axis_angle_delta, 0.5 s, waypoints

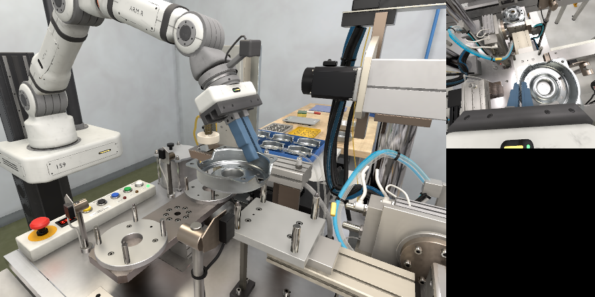R 856 -17 1158, 54 -7 -84, -13 -99 0, 4. Camera 1045 -386 1316, -53 78 -34, 83 56 0

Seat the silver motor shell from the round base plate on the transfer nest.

position: 7.2 1.0 -1.1; rotation: -0.33 -0.43 0.84 0.8; gripper: 0.0
